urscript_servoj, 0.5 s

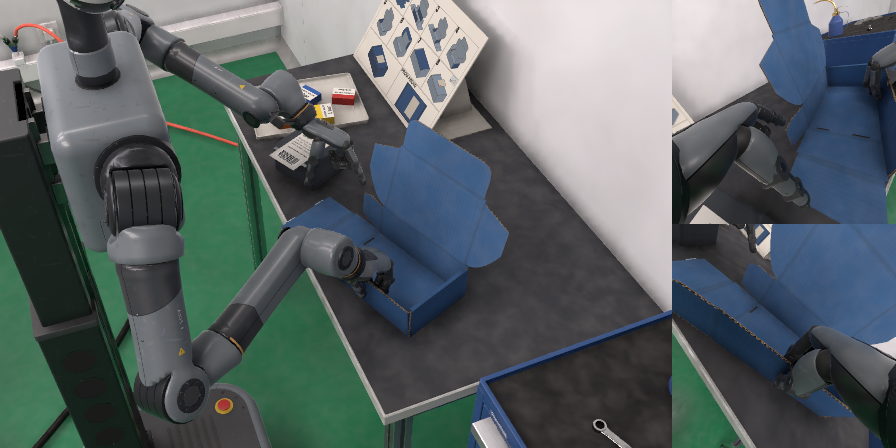R joints -11 32 -31 125 11 -62 17, 437 -148 40, 1 0 -100, 91 41 0, 0, tips 17 39 124, 24 53 125, 6 53 125, -13 52 121. L joints 12 66 -47 123 43 -30 42, 476 130 82, -7 -39 -92, -92 39 -10, 71, tips 17 13 122, 29 -105 124, 6 -44 75, -13 -40 67. Torso joints 764. Base. Camera 51 -1138 1271, 22 67 -70, 94 -33 -2
servoj([-0.1888, 0.5585, -0.5375, 2.1880, 0.1947, -1.0803, 0.2890]) # right
rq_move(255) # right
set_thumb([0.017, 0.039, 0.124]) # right
set_index([0.024, 0.053, 0.125]) # right
set_middle([0.006, 0.053, 0.125]) # right
set_ring([-0.013, 0.052, 0.121]) # right
servoj([0.2011, 1.1507, -0.8123, 2.1507, 0.7434, -0.5208, 0.7375]) # left
rq_move(66) # left
set_thumb([0.017, 0.013, 0.122]) # left
set_index([0.029, -0.105, 0.124]) # left
set_middle([0.006, -0.044, 0.075]) # left
set_ring([-0.013, -0.040, 0.067]) # left
set_torso([0.764])
set_base([0.000, 0.000, 0.0000])

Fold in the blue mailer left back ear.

servoj([-0.1900, 0.5563, -0.5397, 2.1815, 0.1937, -1.0782, 0.2904]) # right
set_thumb([0.021, 0.059, 0.116]) # right
set_index([0.023, 0.041, 0.120]) # right
set_middle([0.006, 0.049, 0.123]) # right
set_ring([-0.013, 0.048, 0.119]) # right
servoj([0.2543, 1.0214, -0.8790, 1.9835, 0.7324, -0.4887, 0.6751]) # left
set_thumb([0.017, 0.013, 0.121]) # left
set_index([0.029, -0.106, 0.124]) # left
set_base([0.000, 0.000, 0.0001])
